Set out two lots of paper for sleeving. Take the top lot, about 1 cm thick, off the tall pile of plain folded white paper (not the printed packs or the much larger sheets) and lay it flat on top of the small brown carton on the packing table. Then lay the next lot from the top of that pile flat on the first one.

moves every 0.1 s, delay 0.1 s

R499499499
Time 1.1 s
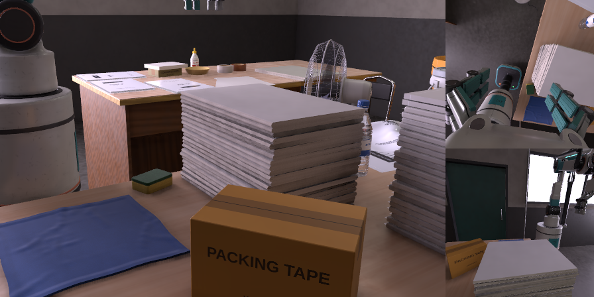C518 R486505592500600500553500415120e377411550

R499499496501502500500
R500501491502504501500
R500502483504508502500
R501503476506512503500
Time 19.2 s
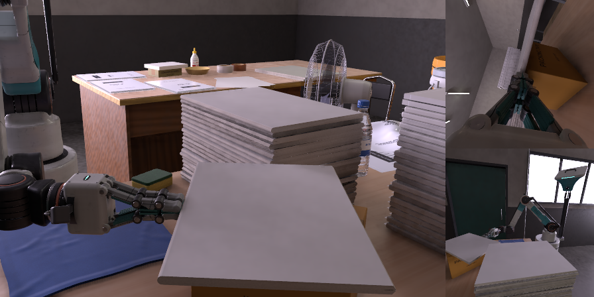C518 R482576408600500494500600500000e395489475

hold
R500498501
hold
R500498502500499501509
R497498510500498503500
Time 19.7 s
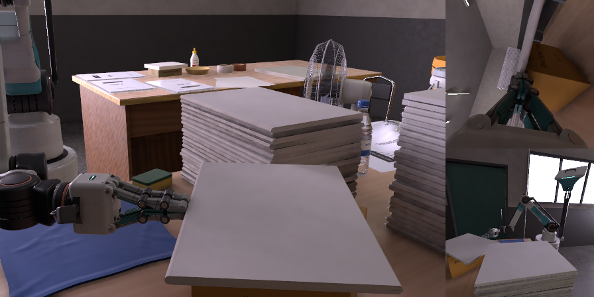C518 R483576408600500494500600500000e396489475

R494497521500496505540
R498496535500493508540
R505495545500490511540
R510493550499489513540
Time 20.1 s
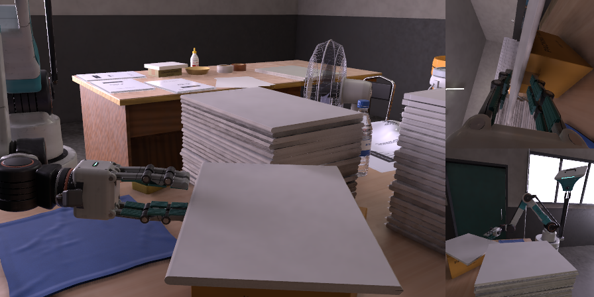C518 R482575419599510502490600500051e394484480

R512492550499490513540
R513492550499490512539
R513492549498490511527
R513492549498491511500
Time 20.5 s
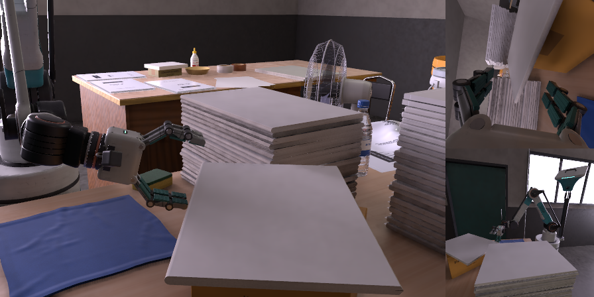C518 R488573441594529517472596495114e394473495

R513491550498491511500
R513490552497491510500
R513490552497491510500
R512491551497491509500
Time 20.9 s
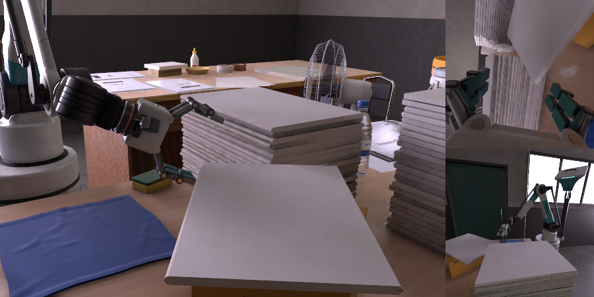C518 R494569464585545528457589486120e392464512

R512491549497491509500
R512491548496492509500
R512490548496492509500
R510490547496492508500
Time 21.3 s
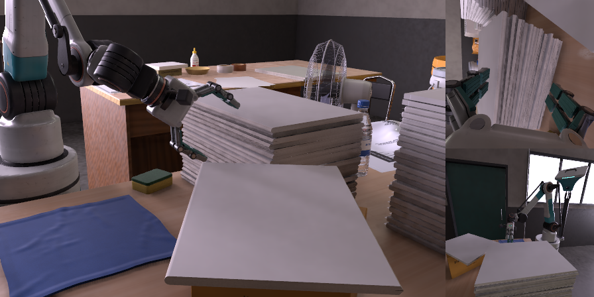C518 R499566486573559535447581475120e388459526

R508491544496492507500
R506493535497494505500
R503495524499496503500
R500497511
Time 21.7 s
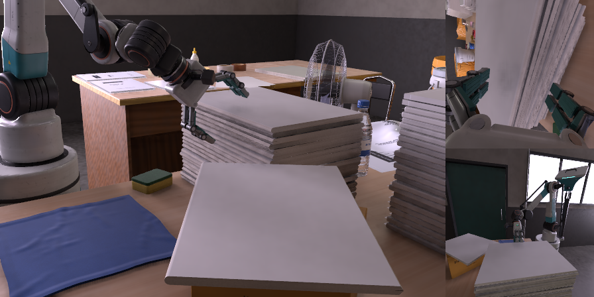C518 R503563503563568538442573465120e384457535

R499498503
R499498500
hold
hold
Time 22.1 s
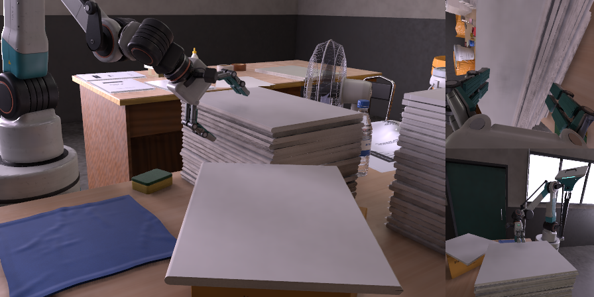C518 R503563505562568539442573464120e383457536

hold
hold
R498499500
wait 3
R500505502
R502512504
R502513503
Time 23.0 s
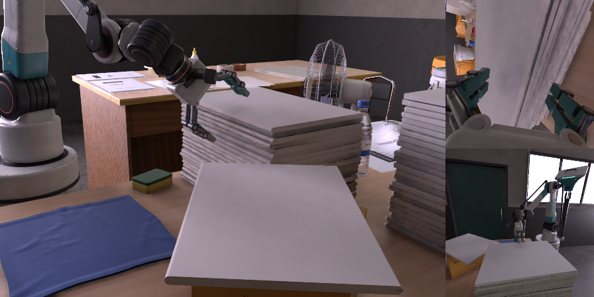C518 R503563505562568539442573465120e384457536

R501511502499499500500
R499510501
R497508500500500500500
R494505498501500499500
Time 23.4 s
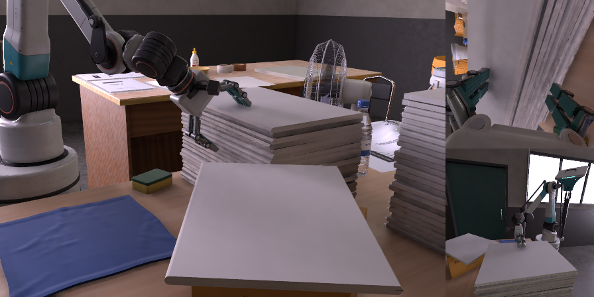C518 R505570506562568539442573464120e389458533

R490505495501500498500
R483506491502500497500
R478506488503500495500
R476507486503500494500
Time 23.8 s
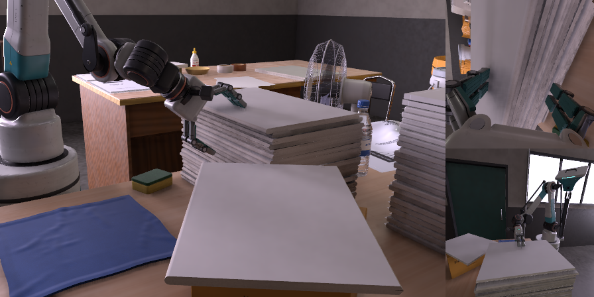C518 R501571504566563541447578467120e389459531

R476507485504500494500
R478507487503500495500
R482505490503501495500
R490497494505501493500
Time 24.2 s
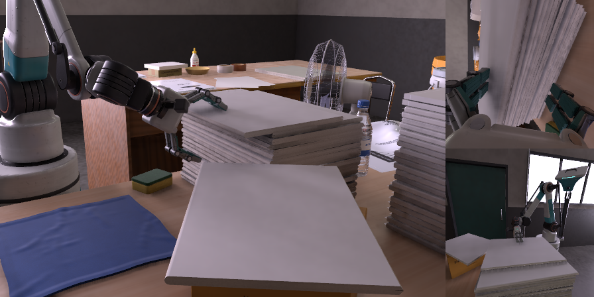C518 R492572498573551546457586473120e390460525

R497487497506500490485
R500481500508500487500
R500481503509500485460
R500483503509500485460
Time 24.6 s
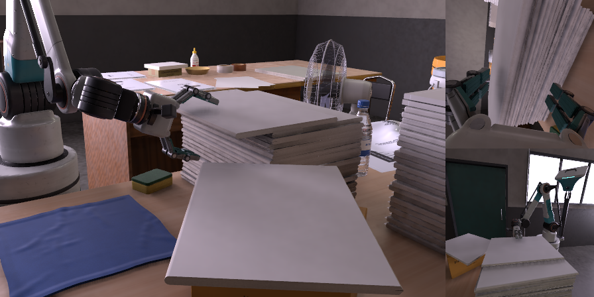C518 R490568497580534550471594482119e392462519

R501484502509499485460
R500486501508499487464
R500490500507500489474
R499493501504500492500
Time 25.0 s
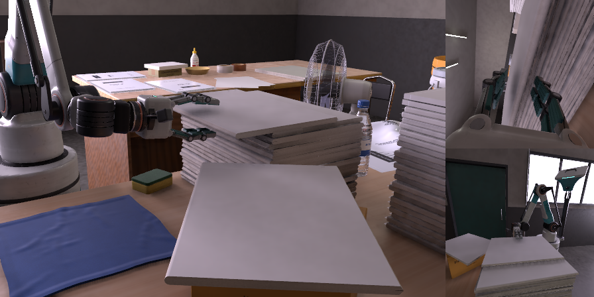C518 R491562497584510553492600495054e398466511

R499496500502500495500
hold
R499499500501500499500
hold
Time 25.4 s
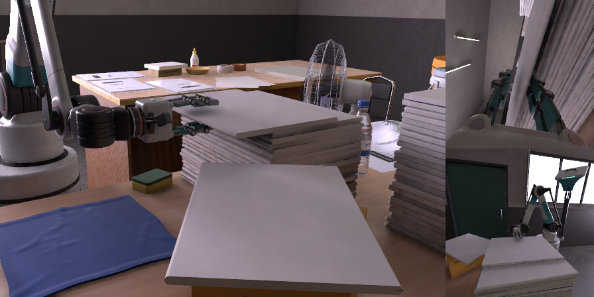C518 R491560497585501553500600499042e401469508

hold
R499498501500500500460
R498498501500500500460
R498499500500500500460
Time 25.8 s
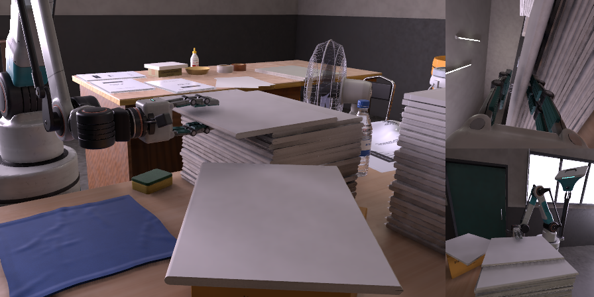C518 R491560498585500553500600500041e402469507

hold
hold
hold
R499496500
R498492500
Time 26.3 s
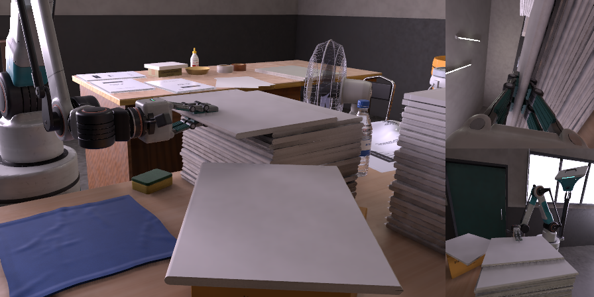C518 R491560498585500553500600500011e402469507

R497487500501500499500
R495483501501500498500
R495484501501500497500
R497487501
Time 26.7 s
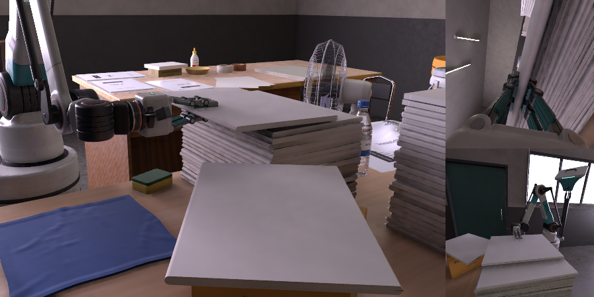C518 R491557497585501553499600500011e398466511

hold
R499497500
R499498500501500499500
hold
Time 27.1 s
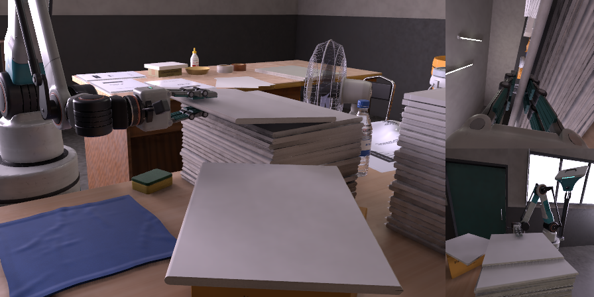C518 R491553497585499553501600501023e397465512

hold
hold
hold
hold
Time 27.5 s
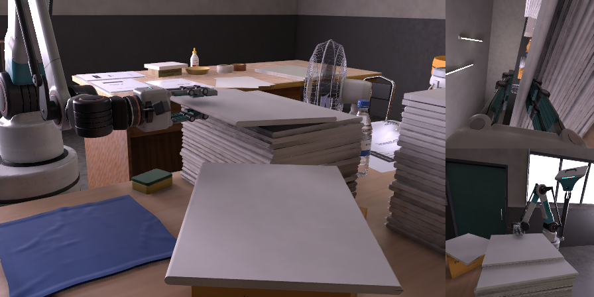C518 R491553497585498553501600501032e397466512

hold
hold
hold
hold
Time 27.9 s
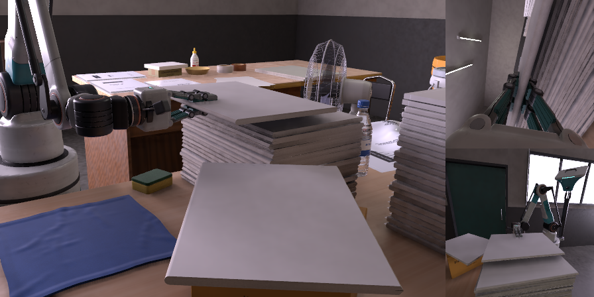C518 R491554497585500553500600500011e397465513

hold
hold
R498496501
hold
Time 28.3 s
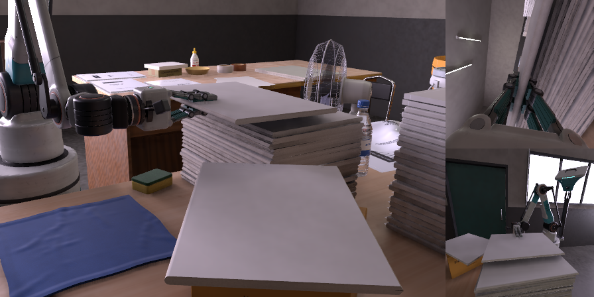C518 R491554497585500553500600500011e396465513

hold
hold
R498497493501501498500
R498497485501503498500
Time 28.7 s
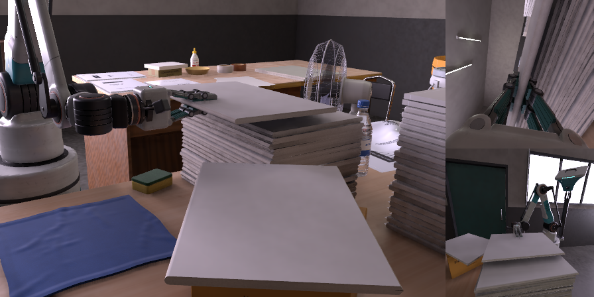C518 R491553497585500553500600500011e396465513

R497497474501505498500
R496497465501507498500
R495497457501508498500
R495496453501509498500
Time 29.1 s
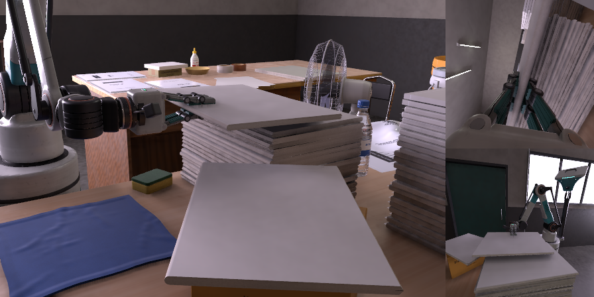C518 R490553484589500546500600500011e395466510

R495495449501510498500
R495494448501510497500
R495492449501510497500
R495492450501510498500
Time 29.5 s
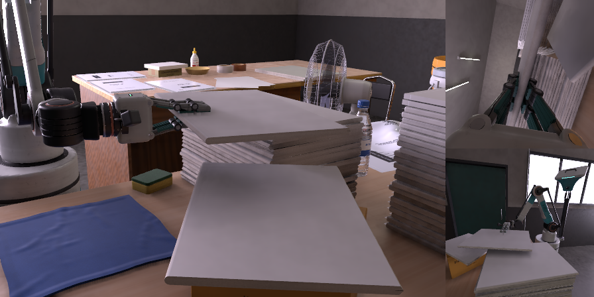C518 R488552464594500534500600500011e393468504

R494493450500509498500
R493495449500509498500
R494497449501509498500
R494498450501510498500
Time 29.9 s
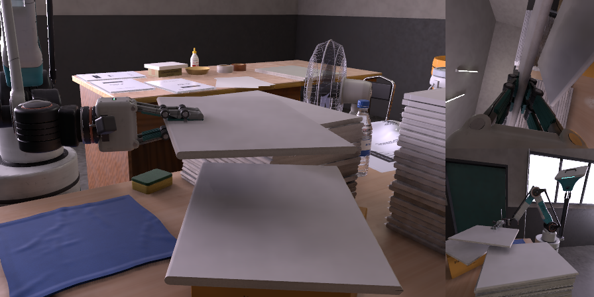C518 R486551438598500519500600500011e391470499

R494500450500510497500
R492502449500509497500
R491510453500509498500
R490520460500509498500
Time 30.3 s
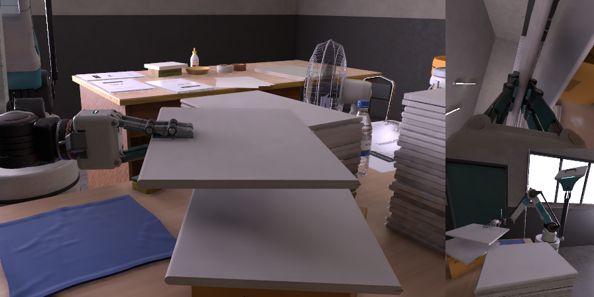C518 R484553416600499505501600500011e391474491

R492527477500507498500
R495530492500504498500
R496524501
R496515503500501499500
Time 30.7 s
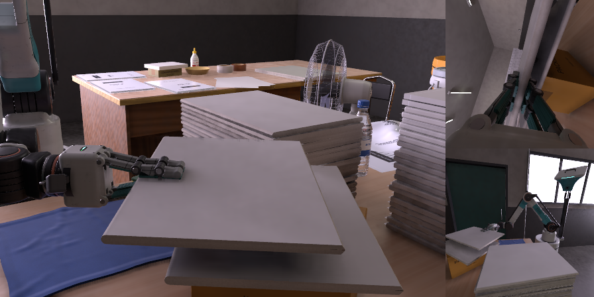C518 R481565407600499495501600500011e392482481

R497506502
hold
R500497501
R500497501500500497500
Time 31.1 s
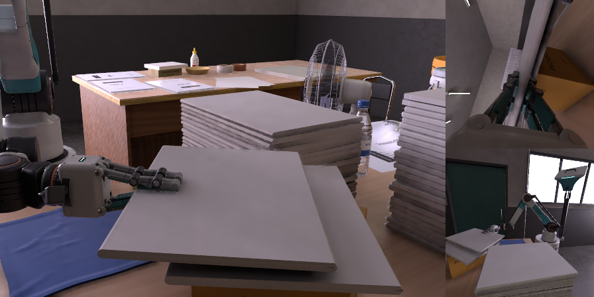C518 R480569407600500494500600500011e393484479

hold
R500497501499500497500
hold
R499497501500500497500
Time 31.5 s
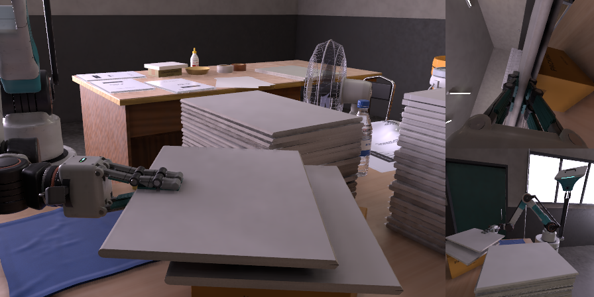C518 R480568407600499494501600500011e393485479

hold
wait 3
R500498501
hold
R500498502
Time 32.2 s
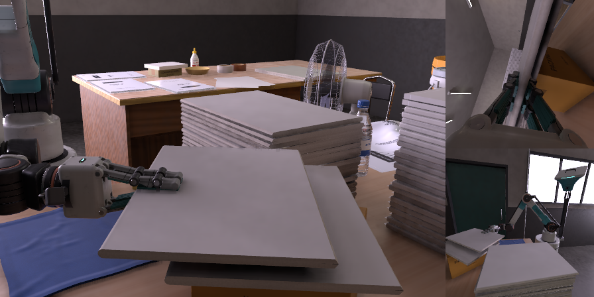C518 R480569407600498494502600500011e393485478

hold
hold
hold
R499504500
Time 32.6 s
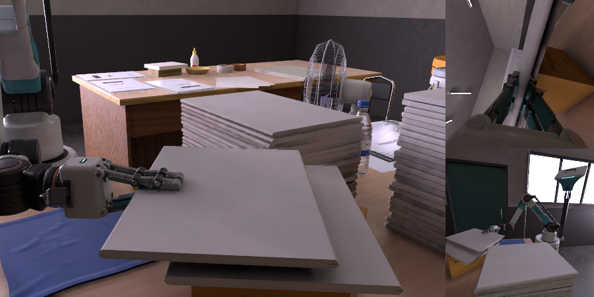C518 R481569407600498494502600500011e393485478

R499510500500500499500
R499510501
R499507502500500501519
R499503502
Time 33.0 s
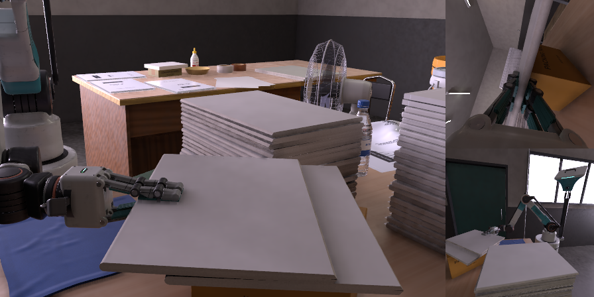C518 R480573407600499494501600500011e394487476

hold
hold
hold
hold
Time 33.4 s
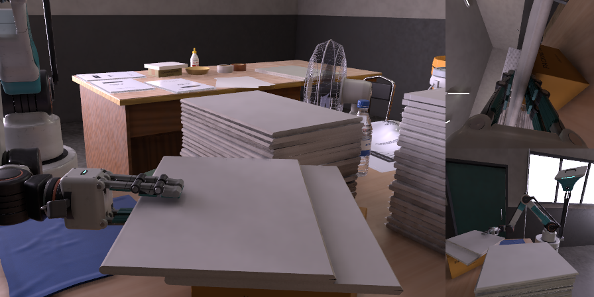C518 R480574407600500494500600500030e394488476

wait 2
R490498502
R479498503
R469496505
R465495505
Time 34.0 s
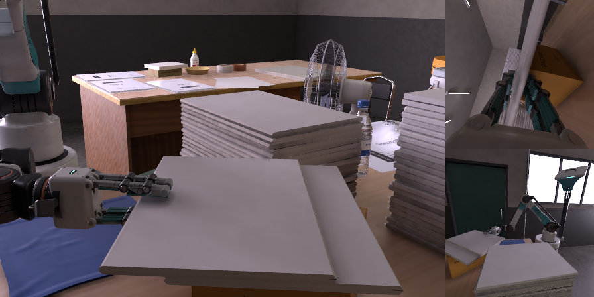C518 R474574408600500494500600500030e392487476

R469496504
R477498503
R488499501
R496499501
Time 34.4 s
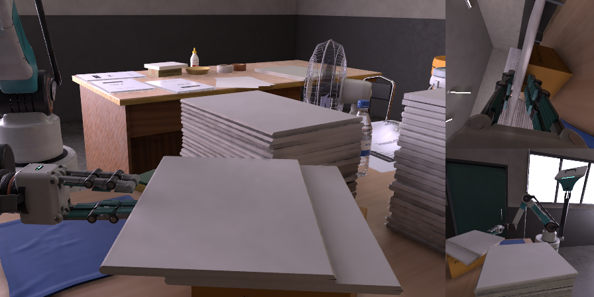C518 R462573409600500494500600500030e385485476

hold
R500498501500500500470
hold
hold
hold
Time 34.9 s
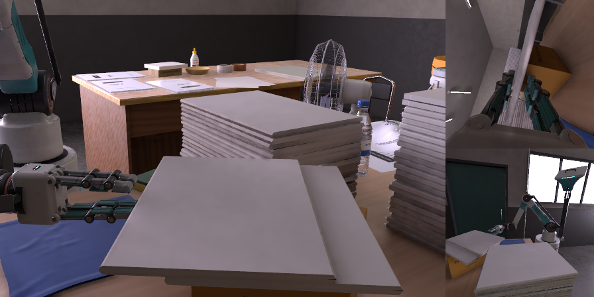C518 R462573409600500494500600500026e384485476

hold
hold
R501499501
R508500501
R517500500
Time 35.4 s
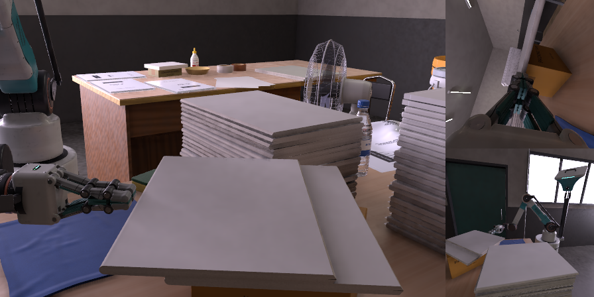C518 R462573409600500494500600500000e384485476

R524501500
R528501500
R530499500
R529498499
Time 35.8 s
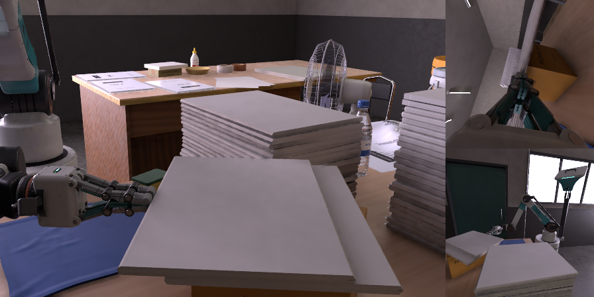C518 R471574408600500494500600500000e390486476

R524499499
R518499499
R509499500
hold
